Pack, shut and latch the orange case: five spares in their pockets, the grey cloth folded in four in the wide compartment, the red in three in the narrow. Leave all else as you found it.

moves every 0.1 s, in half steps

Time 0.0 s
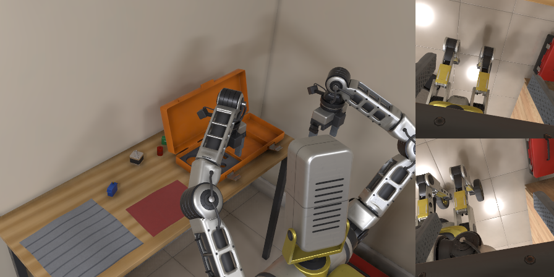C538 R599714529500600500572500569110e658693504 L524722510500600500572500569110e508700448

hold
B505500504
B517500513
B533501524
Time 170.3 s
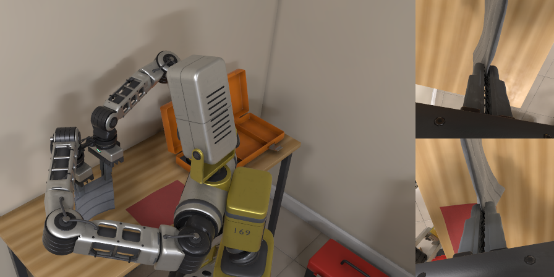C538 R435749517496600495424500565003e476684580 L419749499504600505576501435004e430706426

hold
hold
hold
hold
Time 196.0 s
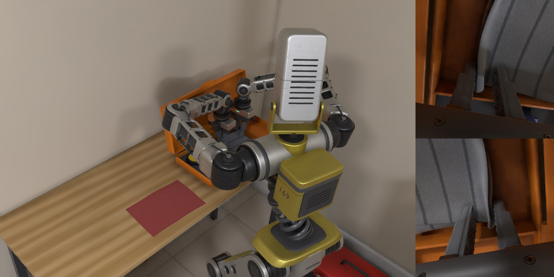C538 R550796645500600490428507569022e617717637 L532796626510600500572493431022e486725569

hold
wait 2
R498498500 L498500502
R496498503 L496500503
R495496505 L497498505
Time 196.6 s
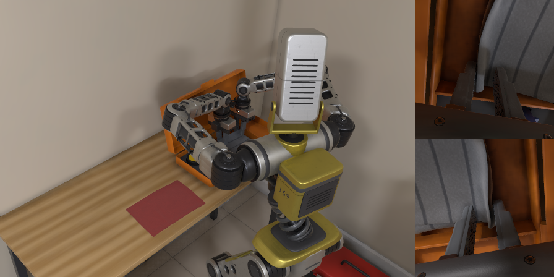C538 R549795645500600490428507569022e616717637 L532795627510600500572493431022e486725569

R495494505 L495494505
R495492505 L495490505
R493488505 L493488505
R495484505e491486497 L495484507e502486502
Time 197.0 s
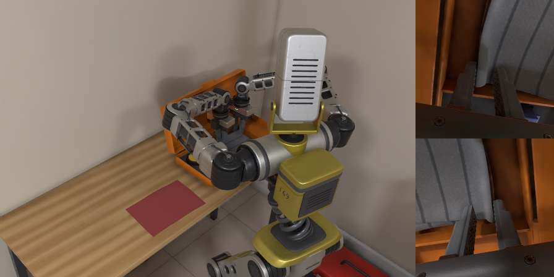C538 R548794646500600490428507569022e615717637 L530794628510600500572493431022e486724569

R497480505 L495480505
R498474502 L498476502
R500472500 L502472500
R502470498 L504470499
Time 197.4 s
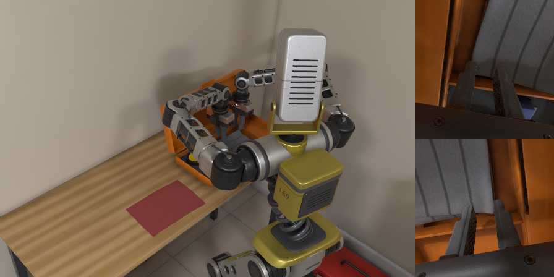C538 R548788646500600490428507569022e615713637 L530788628510600500572493431022e486721568

R502468498 L502468498
R505466495 L505466493
R509464491 L509464491
R512464486 L512464488
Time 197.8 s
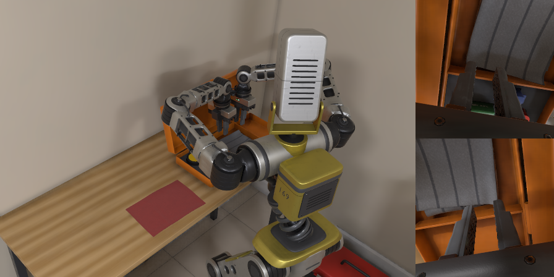C538 R549781645500600490428507569022e618710636 L531781627510600500572493431022e486718568

R514464486 L514466488
R512470488 L514472488e502476498
R511480490 L510478488
R507490493
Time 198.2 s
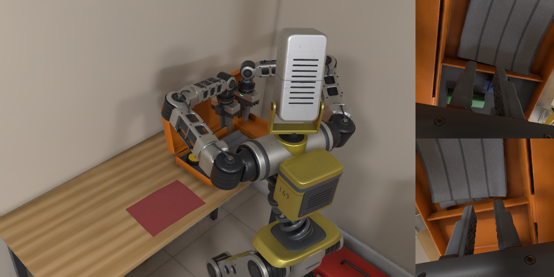C538 R552774643500600490428507569022e621707636 L534775625510600500572493431022e485713567

hold
L500500500
hold
hold
hold
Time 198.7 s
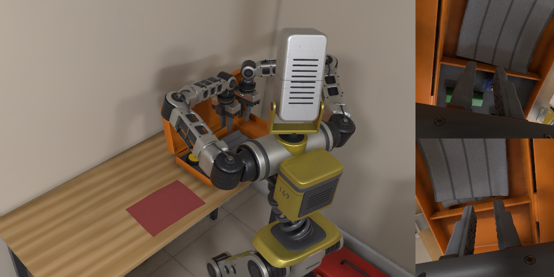C538 R552774642500600490428507569022e622707636 L534774624510600500572493431022e485713567

R501500492500504500500 L497498494500506502504
R502498484500510500505 L496496486500512502500
R502496473502516502500 L493494479502516502500
R503494463504520501500e511480494 L488492473502520502500
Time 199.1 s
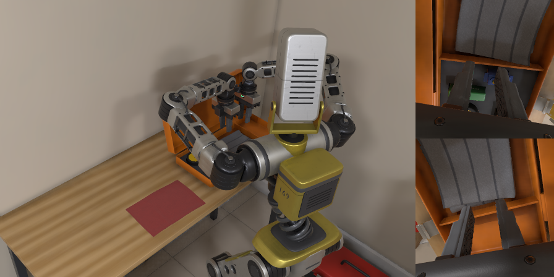C538 R552774638499600491435506575027e623706635 L533773621509600501565495424026e483712565

R505492453504524501500 L485492468504524501500
R504492445502528502500 L484492464504528501500
R502492443502530502500 L484492464502530502505
R498492444502532502503 L483494466502532502504
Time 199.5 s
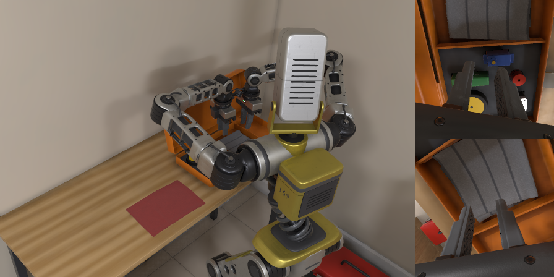C538 R553772626496600495452503588028e625701634 L529772613508600501548498412026e477711560

R496494446502532502500 L481496470502532502500
R494496448502530500500e485476492 L480496473500530500506
R492500449500530500500 L480498475500530500500
R491500451500530500504 L480500477500530502500
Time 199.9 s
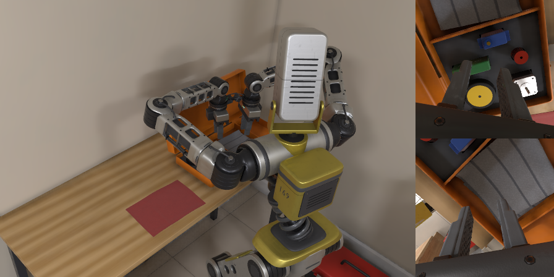C538 R551771614495600497474501596034e622697632 L525771607507600501526499403032e472711555

R489500451500530500500 L481500479500530502500
R489500453500532502500 L481500481500530500504
R487500453500532502500 L483500480500530500500e487498482
R487500453500530500504e465474483 L485500482500530502500
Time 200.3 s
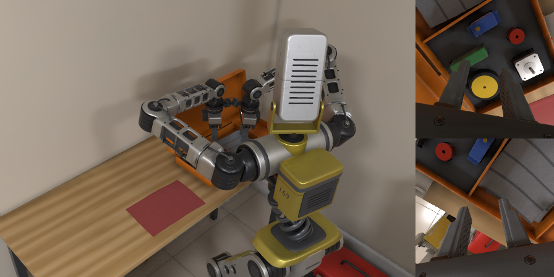C538 R549771604494600499497501600038e617693630 L521771603507600500503499400036e469712551

R485498454500530500500 L485500484500530502500
R483498456500530502500 L483500484500532502504
R481500456500530502500 L483500484500532502500
R481500456500532500504 L486498486500530502500
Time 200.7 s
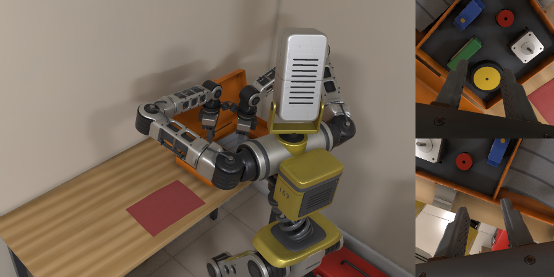C538 R545771594493600501520500598042e608688626 L518771600505600499479500402040e466712548

R479500457500532500500 L486500488500530502500
R476500459500530500500 L484502488500530502504
R472500462500530500500 L484502488500530502500
R470500462500530502504 L482500489500530500500
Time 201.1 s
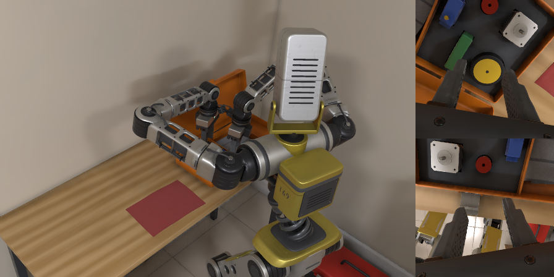C538 R539771586494600503542499591046e598685621 L514771597503600498457500410044e464713545

R470502464500530502500 L484500490500530500500
R470504464500530500500e456488466 L486502490500530502504
R471504466500532500500 L486504490500530502500e494498489
R471504466500532500500 L484504490500530500500
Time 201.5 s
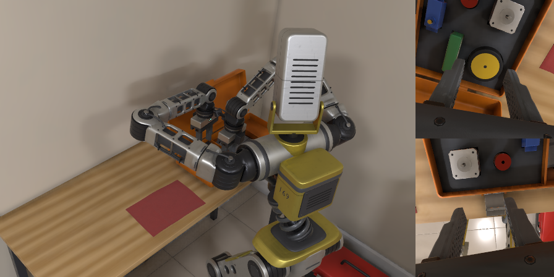C538 R534772579494600505560499580046e588683614 L512772595502600498440500420048e463714542

R469506466500530500500 L484504490500530500500
R467506469500530500505 L486506488500532502500
R467506469500530502500 L488508488502532502500
R467506469500530502500 L488508488502530500500
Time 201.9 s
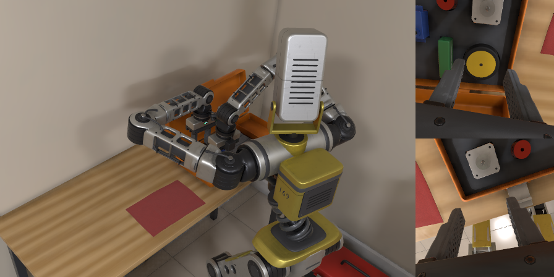C538 R526773571496600507579499562051e579683607 L508773593501600498421500439048e461715539

R465508471500530500497 L488508488500530500500
R464510473500530500500e464506463 L488508488500530500500
R468510476498526500500 L490508489500526500500
R473506480500520502500 L493508491500520502500
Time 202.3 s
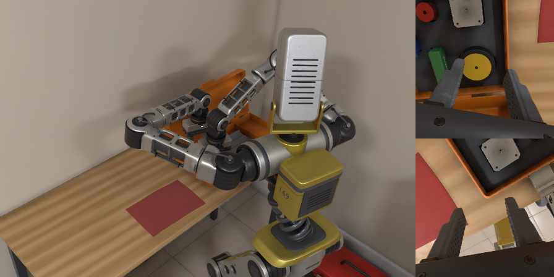C538 R518775565497600507590499544048e571684599 L506775590501600498410500456048e459717536

R482504487500516502500 L495506493500516502500
R486504490500512500500e487510496 L497502494502512500500
hold
hold
